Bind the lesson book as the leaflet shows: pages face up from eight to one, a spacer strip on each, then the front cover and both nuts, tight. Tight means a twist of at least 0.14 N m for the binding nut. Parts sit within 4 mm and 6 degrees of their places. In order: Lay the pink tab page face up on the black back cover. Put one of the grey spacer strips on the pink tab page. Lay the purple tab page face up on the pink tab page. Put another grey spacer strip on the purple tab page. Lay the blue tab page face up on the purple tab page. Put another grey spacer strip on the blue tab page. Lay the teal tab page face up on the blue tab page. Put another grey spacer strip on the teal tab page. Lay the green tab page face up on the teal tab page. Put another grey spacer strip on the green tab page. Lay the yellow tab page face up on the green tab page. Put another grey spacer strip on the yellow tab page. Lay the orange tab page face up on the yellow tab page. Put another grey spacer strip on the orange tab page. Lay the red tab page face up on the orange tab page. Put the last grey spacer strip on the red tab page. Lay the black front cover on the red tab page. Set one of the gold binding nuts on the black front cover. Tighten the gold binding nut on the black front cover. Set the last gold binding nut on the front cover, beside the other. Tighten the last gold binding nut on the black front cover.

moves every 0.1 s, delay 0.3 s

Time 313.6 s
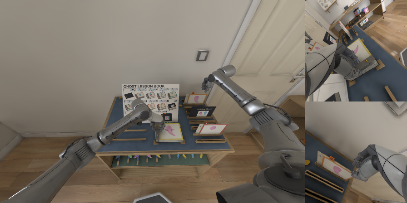C542 R608623424500600499497501600018t516534634i525568636m506568636r489569632e620586312 L507654348501600499400501498017t516466634i526433635m507433635r489453560e419617293 E488541

Lt498491498
Lt499496499i500502500m500502499
Lt500500499i500500501m500501500
Li500499500m500499500
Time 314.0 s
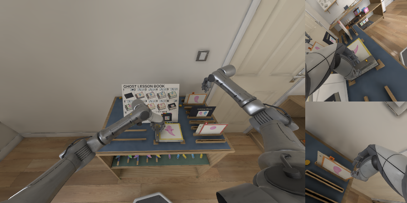C542 R608623424500600499497501600018t516534634i525568636m506568636r489569632e620586312 L507654348501600499400501498017t516466634i526433635m507433635r489453560e419617293 E488541

Lt500501500
Li500499499m500499499
Lt500501500i500498500m500499500
Lt499504500i500496500m500496500
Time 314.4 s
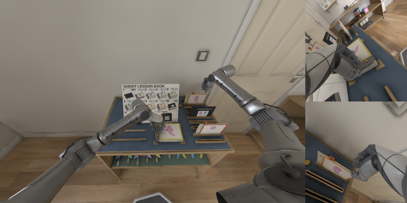C542 R608623424500600499497501600018t516534634i525568636m506568636r489569632e620586312 L507654348501600499400501498019t516468633i526432636m507432636r489453560e419617293 E488541

Li500496500m500495500r500501501
Lt500502500i500497500r500502505
Lt500501500r500501506
Lr500501506
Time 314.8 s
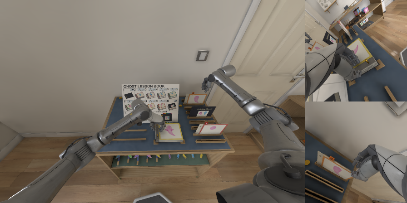C542 R608623424500600499497501600018t516534634i525568636m506568636r489569632e620586312 L507654348501600499400501498025t515471634i526429635m507429635r489453560e419617293 E488541

Lr500501505
Lr500502504
Lr500501503
hold
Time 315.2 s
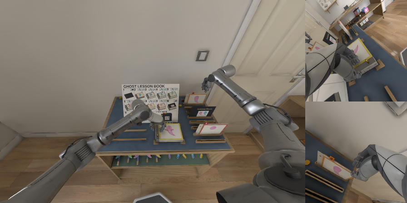C542 R608623424500600499497501600018t516534634i525568636m506568636r489569632e620586312 L507654348501600499400501498029t515472634i526427635m507427635r489455567e419617293 E488541

L500497499
L500492499
L500484499
L499477499
L499477499
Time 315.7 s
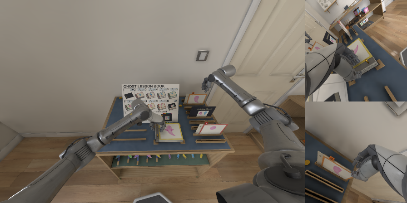C542 R608623424500600499497501600018t516534634i525568636m506568636r489569632e620586312 L507654348501600499400501498029t515472634i526427635m507427635r489457571e419617293 E488541

L499481499
L500487499
hold
hold
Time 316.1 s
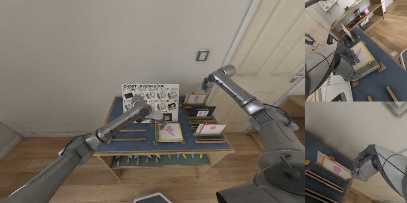C542 R608623424500600499497501600018t516534634i525568636m506568636r489569632e620586312 L507646349501600500400501498029t515472634i526427635m507427635r489457571e419615295 E488541

hold
hold
R499504499
R500510499
R500515498 L499499499
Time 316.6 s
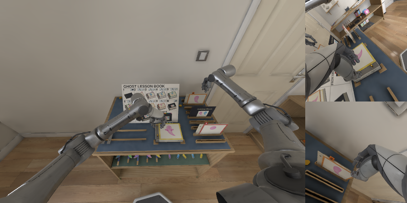C542 R608623424500600499497501600018t516534634i525568636m506568636r489569632e620586312 L508643349501600499400501498029t515472634i526427635m507427635r489457571e419613296 E488541

R499517498
R498518498501500500500
R499516499
R500513499
